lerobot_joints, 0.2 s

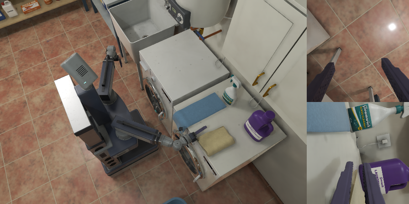R joints 51 5 5 85 -56 21, 547 -466 896, 99 9 -7, 9 -30 95, 16. L joints 60 12 12 0 -90 0, 262 538 674, 0 0 -100, -86 50 0, 80. Torso joints 422. Camera 17 -845 2367, 19 44 -88, 88 -47 -5
{"right_j1.pos": 50.5, "right_j2.pos": 4.9, "right_j3.pos": 4.9, "right_j4.pos": 85.4, "right_j5.pos": -55.5, "right_j6.pos": 20.6, "right_grip.pos": 20, "left_j1.pos": 60.1, "left_j2.pos": 12.1, "left_j3.pos": 12.0, "left_j4.pos": 0.2, "left_j5.pos": -89.9, "left_j6.pos": -0.3, "left_grip.pos": 100, "t1.pos": 422.2}

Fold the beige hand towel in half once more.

{"right_j1.pos": 50.5, "right_j2.pos": 4.3, "right_j3.pos": 4.2, "right_j4.pos": 85.5, "right_j5.pos": -55.5, "right_j6.pos": 20.5, "right_grip.pos": 20, "left_j1.pos": 60.1, "left_j2.pos": 12.1, "left_j3.pos": 12.1, "left_j4.pos": 0.2, "left_j5.pos": -89.9, "left_j6.pos": -0.3, "left_grip.pos": 100, "t1.pos": 422.2}
